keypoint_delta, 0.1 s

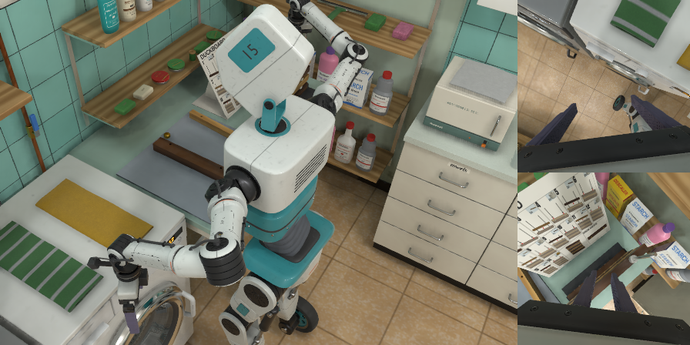R 183 1172 1889, -4 97 26, 98 0 18, 34. L -277 1307 771, 0 100 -1, -9 1 100, 128. Base. Camera 2254, 3 71 71, 100 -5 0

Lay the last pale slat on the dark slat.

R460497482499502487497502496 L500500500 B500500500
